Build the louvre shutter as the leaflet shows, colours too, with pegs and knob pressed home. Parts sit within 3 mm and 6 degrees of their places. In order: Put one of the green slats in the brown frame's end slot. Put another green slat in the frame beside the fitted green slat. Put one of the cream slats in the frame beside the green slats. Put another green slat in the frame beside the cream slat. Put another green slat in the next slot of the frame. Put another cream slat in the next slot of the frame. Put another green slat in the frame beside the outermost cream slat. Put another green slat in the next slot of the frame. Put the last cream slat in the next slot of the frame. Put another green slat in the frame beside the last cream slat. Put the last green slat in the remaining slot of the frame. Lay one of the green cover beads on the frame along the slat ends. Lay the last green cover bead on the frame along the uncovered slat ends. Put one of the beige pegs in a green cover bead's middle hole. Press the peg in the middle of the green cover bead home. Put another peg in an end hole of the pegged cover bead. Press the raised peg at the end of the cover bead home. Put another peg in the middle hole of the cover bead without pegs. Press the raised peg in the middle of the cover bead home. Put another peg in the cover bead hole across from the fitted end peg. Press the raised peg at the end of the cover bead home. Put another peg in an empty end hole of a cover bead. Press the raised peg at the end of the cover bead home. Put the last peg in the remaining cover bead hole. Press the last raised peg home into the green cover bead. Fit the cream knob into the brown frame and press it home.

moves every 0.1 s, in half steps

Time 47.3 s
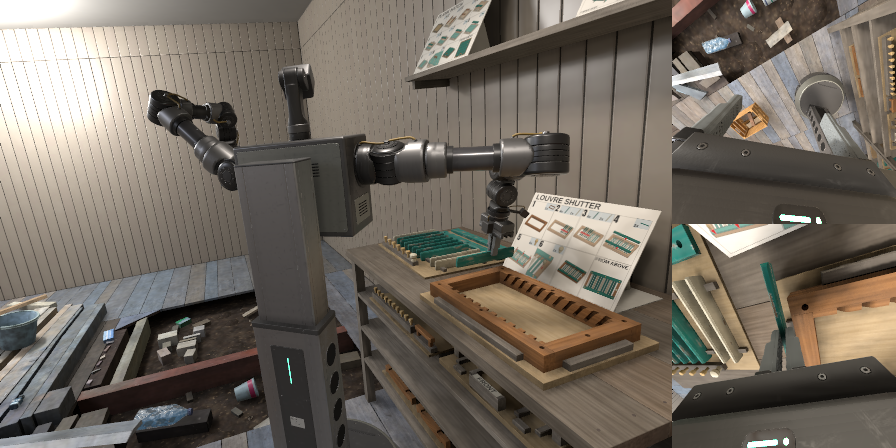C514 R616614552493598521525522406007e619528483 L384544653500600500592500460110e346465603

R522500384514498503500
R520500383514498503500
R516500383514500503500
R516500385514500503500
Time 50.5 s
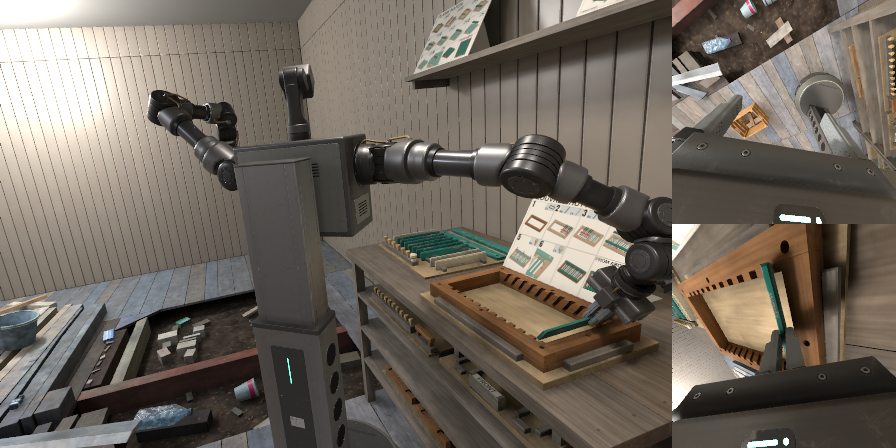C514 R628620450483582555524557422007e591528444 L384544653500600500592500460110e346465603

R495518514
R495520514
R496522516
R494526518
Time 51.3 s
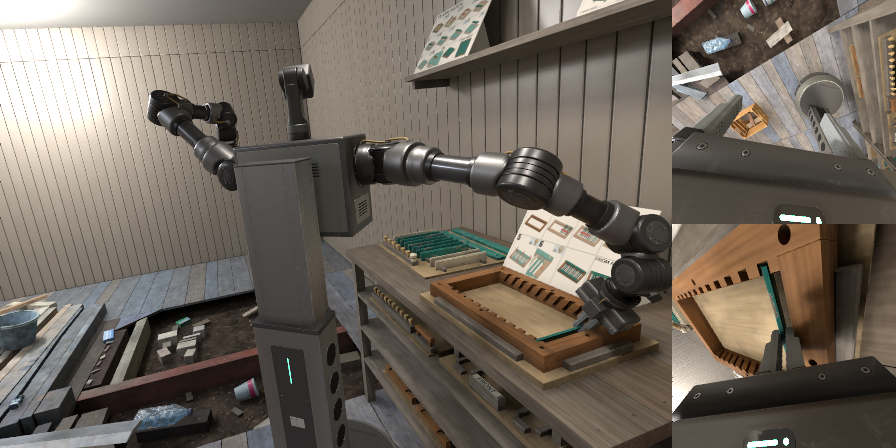C514 R626629455483582555524557422007e589534442 L384544653500600500592500460110e346465603

hold
hold
hold
R500500504500500500510
R500500504500500500505
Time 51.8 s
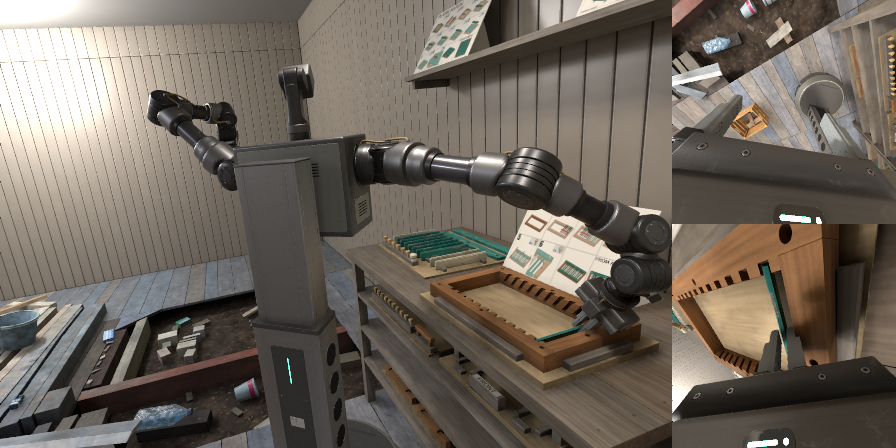C514 R626628456483582555524558422015e588534442 L384544653500600500592500460110e346465603

hold
hold
hold
hold
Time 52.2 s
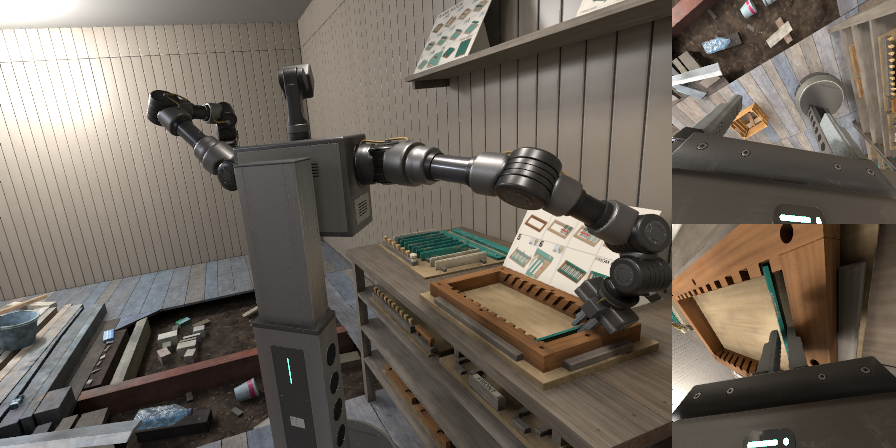C514 R626629456483582555524557422011e588534442 L384544652500600500592500460110e346465603

R500500500
R503488492
R506474484
R509454475
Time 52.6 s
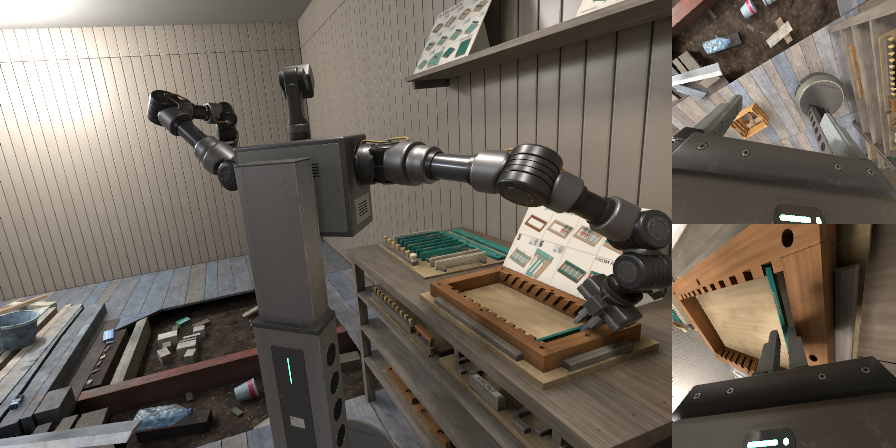C514 R627626454483582555524557422012e588532442 L384544653500600500592500460110e346465603

R507444473e508468505
R503442488e498466498
R497448514500500500504e481472486
R489464553498500500500e459480468
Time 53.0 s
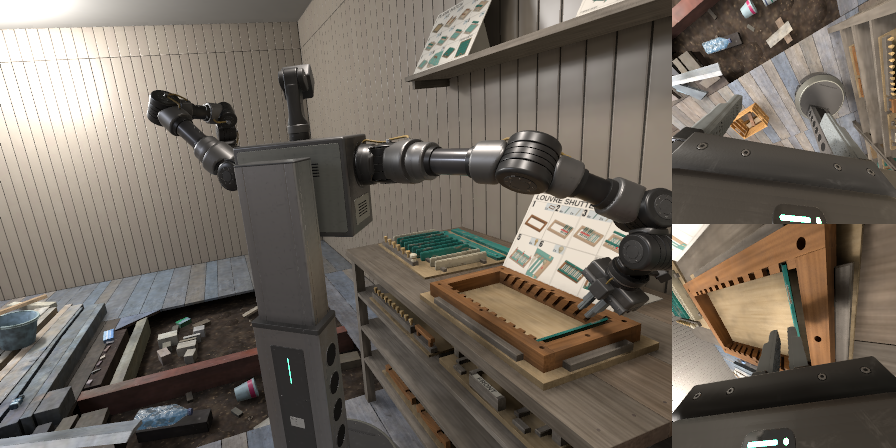C514 R627615453483582554524557421012e588526441 L384544653500600500592500460110e347465603

R483480585496500500509e445496462
R483496607494500499500e449518469
R482506617492500497504
R484510619492500497500
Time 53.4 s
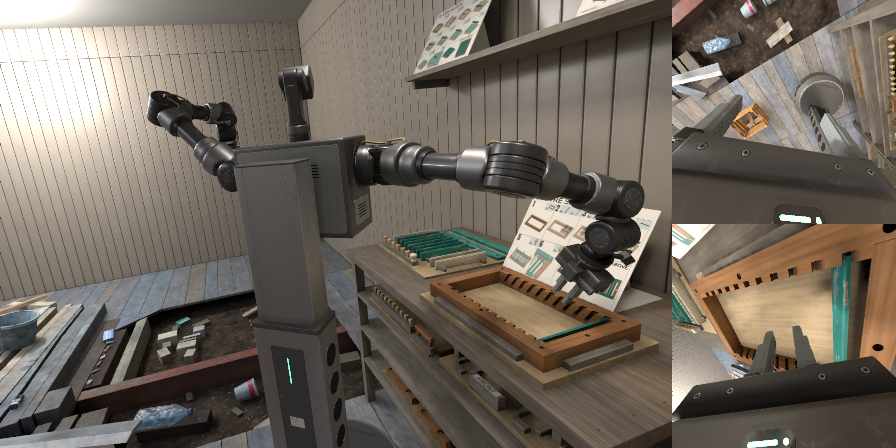C514 R624615474484585550525553419025e578528435 L384544653500600500592500460110e347466603

R486512623492500497505
R488512621492502497500
R488510623492502497500e522536516
R488506619490502497500e536532526
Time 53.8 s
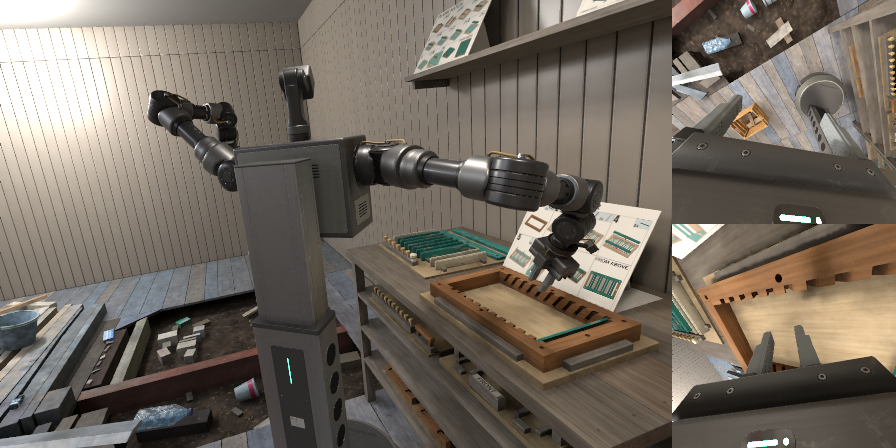C514 R621617497486588545525547416030e579534436 L384544653500600500592500460110e347465603

R490504622488500497500e551526537
R492504620486500497500e569512551
R494504620486500497500e578506562
R494502622486502497500e585500575
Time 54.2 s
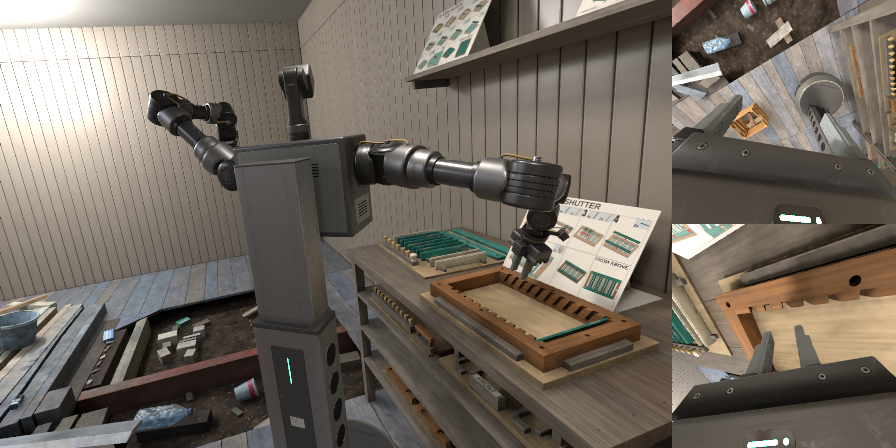C514 R619618521489592537526539411030e591538445 L384544653500600500592500460110e347465603

R492502620486502497500e590490587
R490500620486502497500e592480602
R486500619486500497500e593470618
R484498621486500495500e587462631
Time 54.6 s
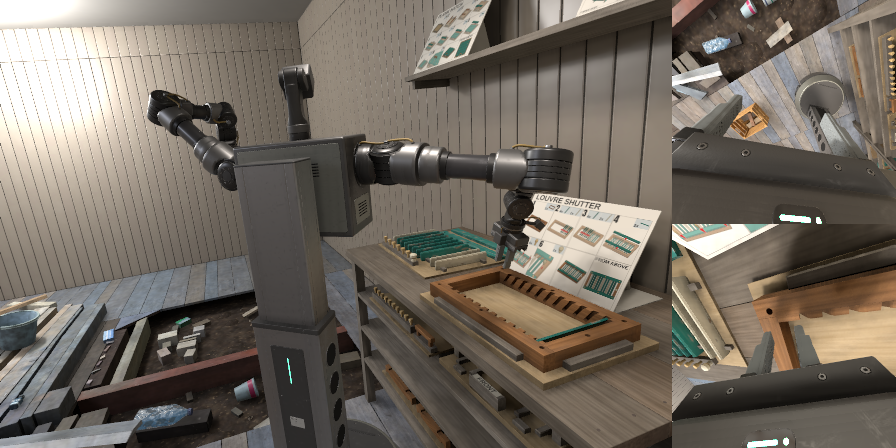C514 R617618544491595528526530408030e609534464 L384544652500600500592500460110e346465603

R480500619486502495500e580458645
R478500618484502494500e568456660
R474500618486502497500e556464666
R472500618486500497500e540470667
